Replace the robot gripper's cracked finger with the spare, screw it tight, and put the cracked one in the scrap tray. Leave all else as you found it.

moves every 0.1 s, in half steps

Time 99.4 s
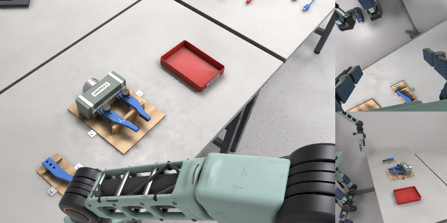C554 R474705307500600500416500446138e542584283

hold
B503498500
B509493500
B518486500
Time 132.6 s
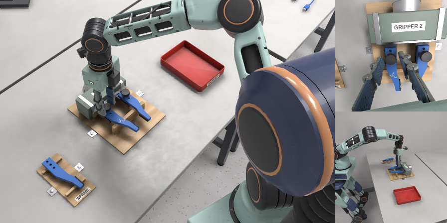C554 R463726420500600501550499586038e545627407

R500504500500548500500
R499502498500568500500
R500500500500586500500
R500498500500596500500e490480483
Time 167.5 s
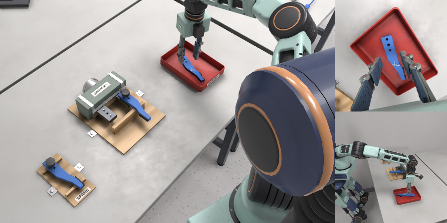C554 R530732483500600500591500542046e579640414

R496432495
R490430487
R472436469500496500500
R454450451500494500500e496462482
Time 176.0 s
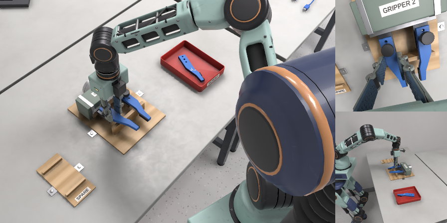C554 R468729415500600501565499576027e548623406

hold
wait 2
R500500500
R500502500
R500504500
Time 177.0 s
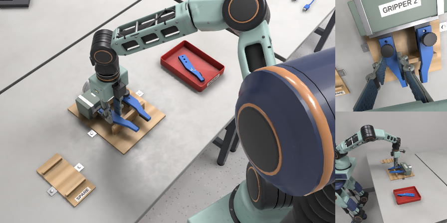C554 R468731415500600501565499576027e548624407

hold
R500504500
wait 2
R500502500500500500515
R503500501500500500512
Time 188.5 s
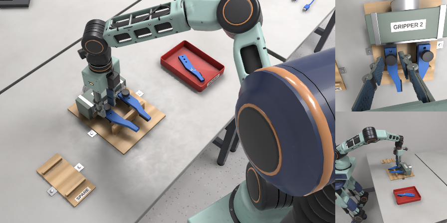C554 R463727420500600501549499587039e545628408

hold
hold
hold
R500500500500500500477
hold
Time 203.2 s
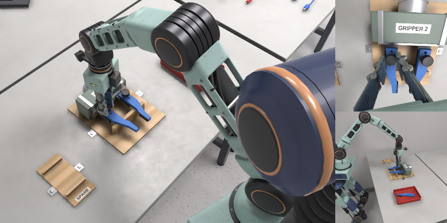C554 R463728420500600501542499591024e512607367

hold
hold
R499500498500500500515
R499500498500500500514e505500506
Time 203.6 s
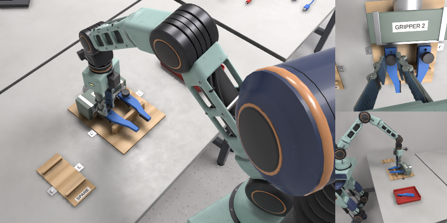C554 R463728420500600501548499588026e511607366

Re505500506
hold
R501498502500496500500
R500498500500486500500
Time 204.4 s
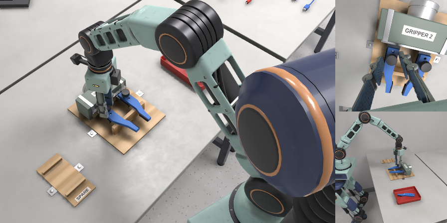C554 R463727419500600501513499599038e514607369

R500500500499400498500
R500500500499394498500
R500502500500394500500
R501500502498394501500
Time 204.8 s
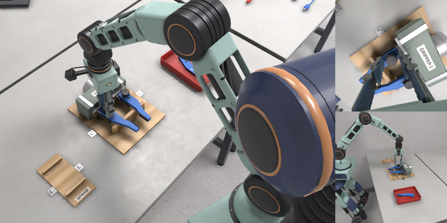C554 R463728420500600501440500580038e518607374

R500500500498392501500e525502530
R500500500500394500500
R500500500500394500500
R500500500500392500500
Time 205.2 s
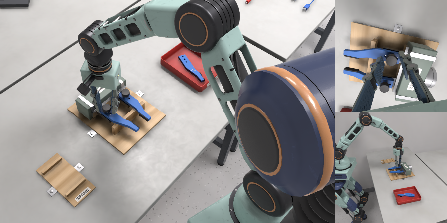C554 R463727420500600500401500511038e523608379

R500500500500392500500
R500500500500392500500
R500500500497394499500e524512533
R500500500497394499500
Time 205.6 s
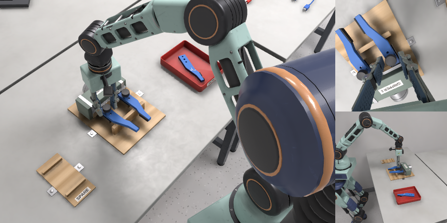C554 R463727420500600500424500435038e527609385

R501500502500394500500
R502500499500394500500
R501502497500392500500
R500502500500394500500
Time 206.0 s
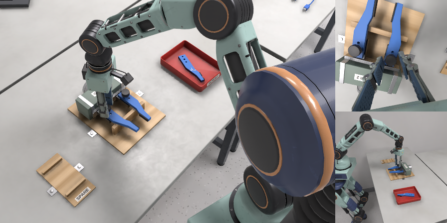C554 R463727420500600500494500400038e532612390

R500500500500394500500e524520531
R500500500500394500500
R500500500500394500500
R500500500500392500500
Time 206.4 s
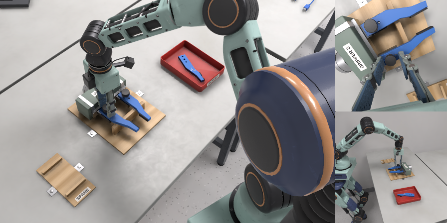C554 R463727420501600500569500427038e537616396

R500500500500394500500
R500500500499392498500
R498500501499392498500e518530529
R498500501498392501500
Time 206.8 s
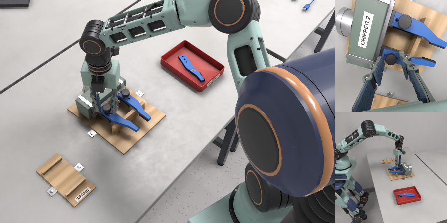C554 R463727420501600501600499499038e540621402

R502502499498392501500
R502500499500394500500
R500500500500396500500
R500500500500408500500
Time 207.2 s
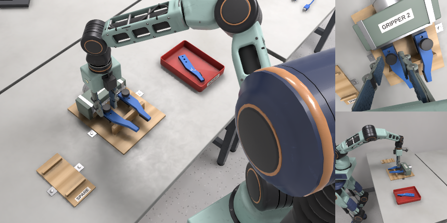C554 R463727420501600501569499572038e544626406

R500500500500424500500e512524516
R500500500500442500500
R500500500500462500500
R500500500500482500500
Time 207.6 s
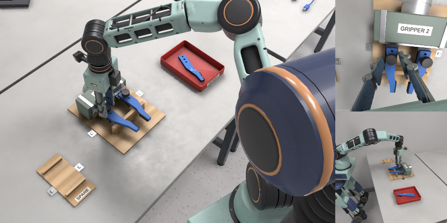C554 R463727420500600501531499595038e546630409

hold
hold
R500500500500500500500
R500500500500500500477
hold
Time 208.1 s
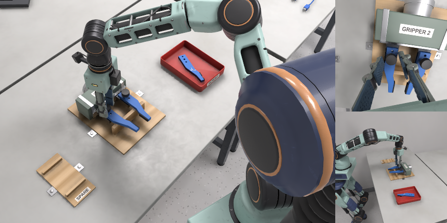C554 R463727420500600501529499596038e546630409

hold
hold
hold
hold
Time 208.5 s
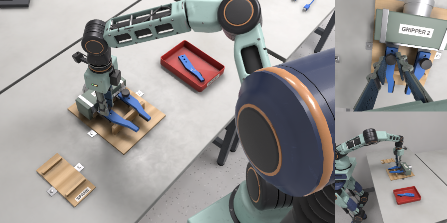C554 R463727420500600501529499596025e546630409

R500500500500502500500
R499500498500512500500
R499502498500528500500
R499502498500548500500
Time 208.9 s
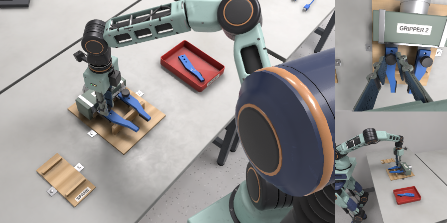C554 R463727420500600501539499592024e545629409

R500502500500568500500
R499502498500588500500
R499502498500602500500e488478484
R500502500500606500500
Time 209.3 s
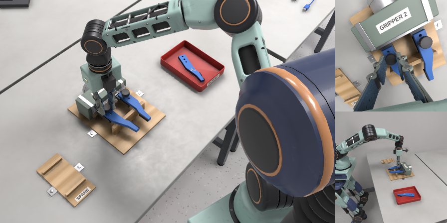C554 R463727420501600500586499552024e543625405

R500502500500606500500
R500502500500608500500
R500502500500608500500
R500502500500608500500e485478478
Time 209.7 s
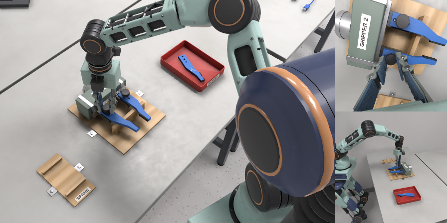C554 R463727420501600500597499474024e539619400

R502502499502608499500
R502502499502608499500
R502502499502608499500
R502502499502610499500
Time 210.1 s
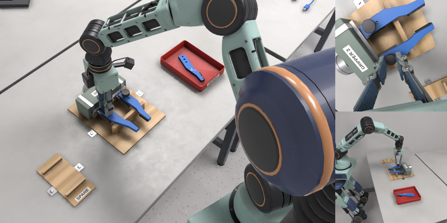C554 R463727420500600499547499412024e535614395

R502502499502610499500e482484475
R504502498500606500500
R504502498500608500500
R504502498501608497500
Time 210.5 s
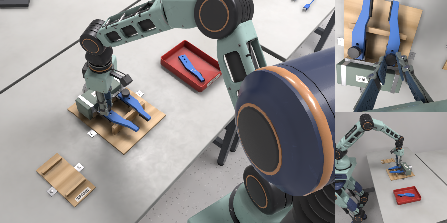C554 R463728420499600500467499406024e531611389

R504502498499606498500
R503502496499606498500
R503502496499608498500
R503502496499608498500
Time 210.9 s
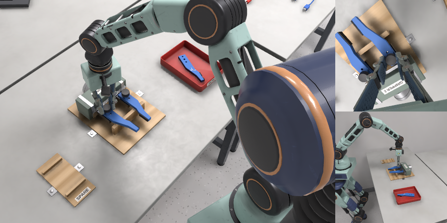C554 R463728420499600500409499459024e526608383

R501502497499606498500e481496478
R501500497499608498500
R501500497499608498500
R500500496500608500500
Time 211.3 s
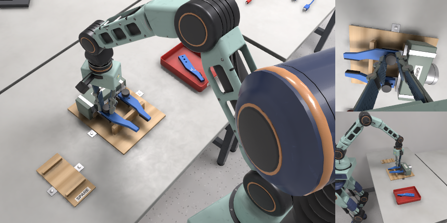C554 R463728420499600500408499538024e521607378

R500500496500606500500
R500500496500592500500
R498500496500576500500
R498500496500556500500
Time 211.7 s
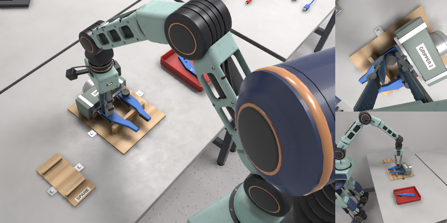C554 R463728420500600501455499589024e517607373

R498500496500538500500
R496500497500518500500
hold
R496500497500500500500
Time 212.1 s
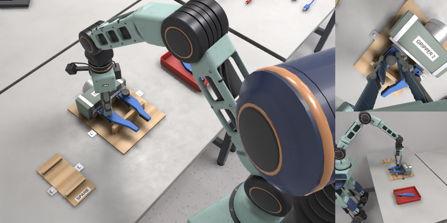C554 R463728420500600501471499596024e516607371

hold
hold
R499500498500510500500
R499500498500524500500e500500500
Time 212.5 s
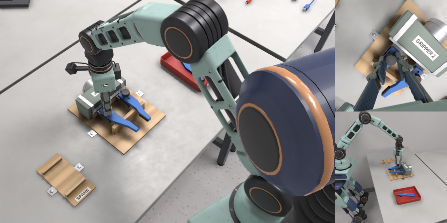C554 R463728420500600501475499597024e516607371

R499500498500530500500
R499500498500530500500
R499500498500530500500
R499500498500528500500
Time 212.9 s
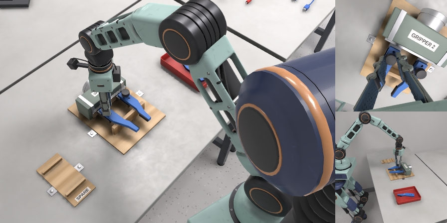C554 R463728420500600501498499600024e515607370

R499500498500530500500
R499500498500530500500
R500500500500530500500
R500500500500530500500
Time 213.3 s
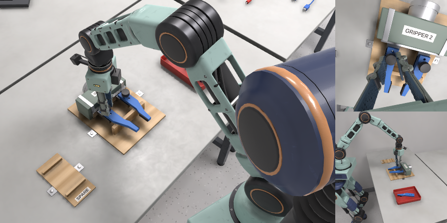C554 R463728420500600501521499598024e514607369

R500500500500530500500
R500500500500528500500
R500500500500518500500
R500500500500508500500
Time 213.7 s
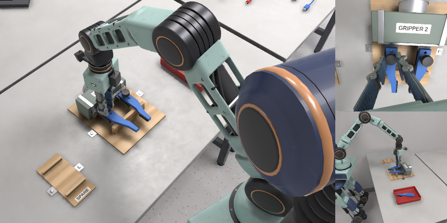C554 R463728420500600501539499592024e512607367

hold
hold
R500500500500508500500
R499500498500516500500
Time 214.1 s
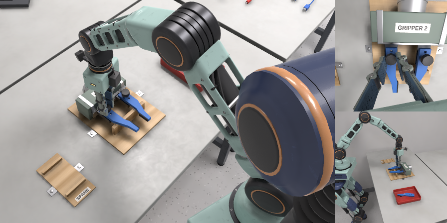C554 R463728420500600501541499591024e512607367

R499500498500520500500
R499500498500520500500
R500500500500520500500
R500500500500520500500e487504486
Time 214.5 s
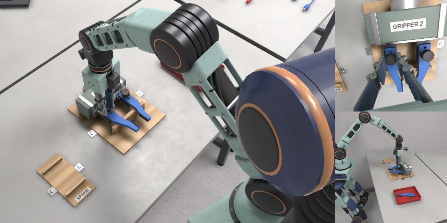C554 R463728420500600501554499584024e511607366

R500500500500514500500
hold
hold
R500500500500502500515
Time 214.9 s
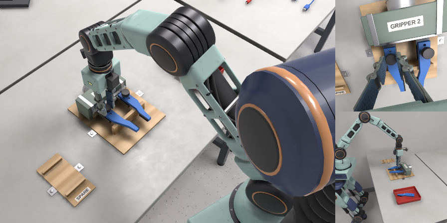C554 R463728420500600501558499581024e510608365

R500500500500502500514
hold
R500500500500500500500
R500500500500492500500
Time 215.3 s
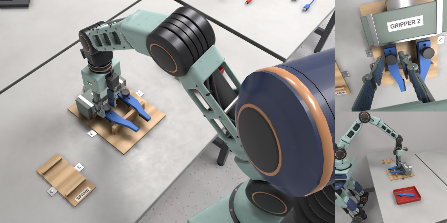C554 R463728420500600500559499581039e510608365

R497500499500480500500
R497500499500462500500
R500500500500442500500
R501500502500428500500
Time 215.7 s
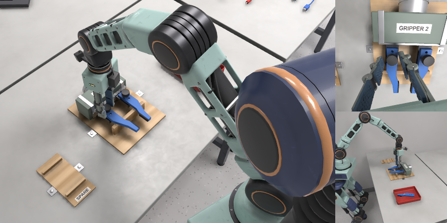C554 R463728420500600501534499594039e511608366

R500500500500420500500
R500500500500414500500
R500500500500414500500
R500500500498416501500
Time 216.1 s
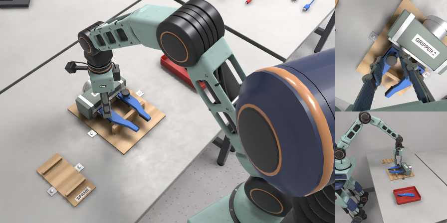C554 R463728420500600501472499596039e515607370

R500500500498414501500
R501500502500416500500
R500500500500416500500
R500500500500418500500
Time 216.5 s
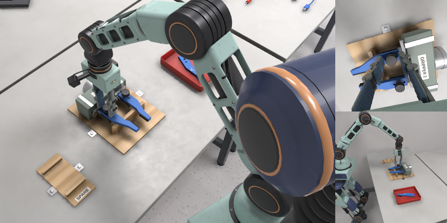C554 R463728420500600500420500559039e518607374

R500500500500422500500
R499500498500434500500
R499500498500452500500
R500500500500472500500e509502514
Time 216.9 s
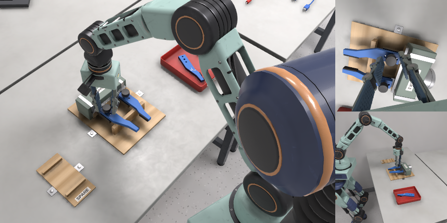C554 R463728420500600500401500514039e521607377

hold
hold
hold
R500500500500500500477
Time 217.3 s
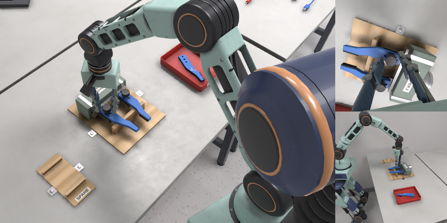C554 R463728420500600500400500510039e522607378

hold
hold
hold
hold
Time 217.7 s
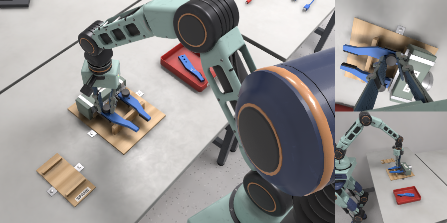C554 R463728420500600500400500510025e522607378

hold
hold
R500500500500504500500
R500500500500510500500
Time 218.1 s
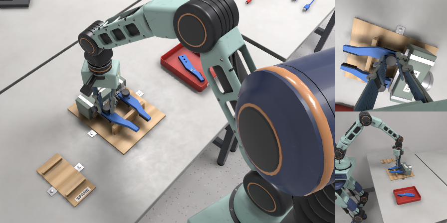C554 R463728420500600500401500511024e522607378

R500500500500520500500
R500500500500528500500
R499500498500534500500
R499500498500536500500
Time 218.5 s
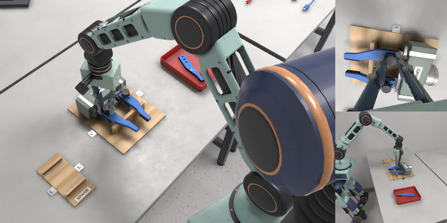C554 R463728420500600500405500531024e520607377

R500500500500534500500
R500500500500532500500
R500500500500522500500
hold
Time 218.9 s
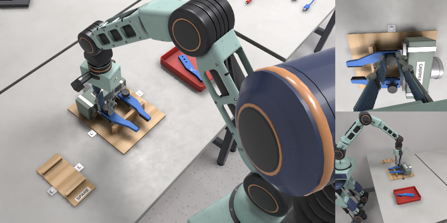C554 R463728420500600500411500546025e519607376

hold
R500500500500510500500
R500500500500518500500
R500500500500520500500
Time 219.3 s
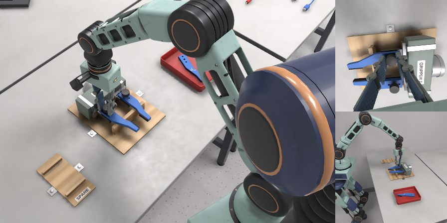C554 R463728420500600500415500552025e519607375

R500500500500520500500
hold
R500500500500506500500
hold
hold
R500500500500502500517
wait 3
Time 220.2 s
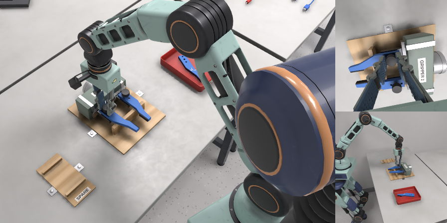C554 R463728420500600500418500558025e518607375

hold
hold
hold
hold
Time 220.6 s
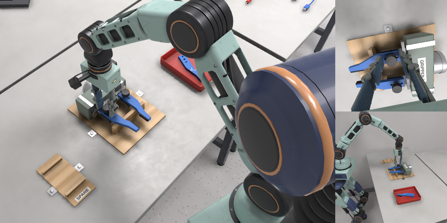C554 R463728420500600500419500558042e518607375

hold
hold
R500494500
R500484500
R500470500
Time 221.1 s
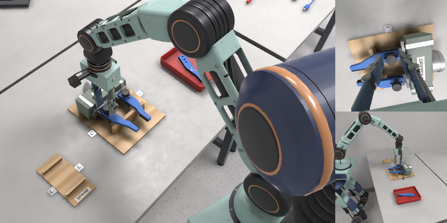C554 R463725420500600500419500558042e519606374

R502454499
R503440496
R505434491
R507434481
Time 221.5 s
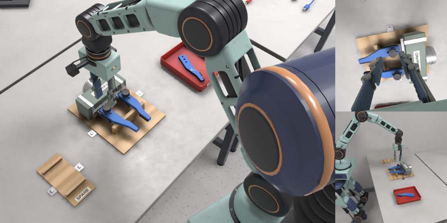C554 R464712418499600500419499559042e523601370

R511440468
R516448459
R517456456
R513464463
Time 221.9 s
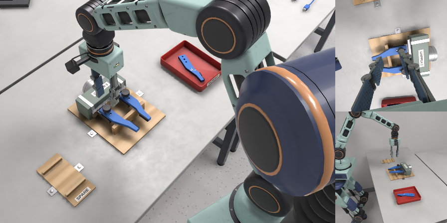C554 R467701410499600501419499558042e529594362

R509476472
R504486485
R502494495
hold
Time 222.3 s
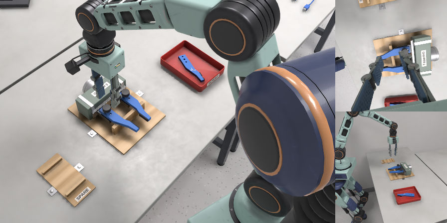C554 R468698407500600500419499558042e532592359

R500502500
hold
hold
hold
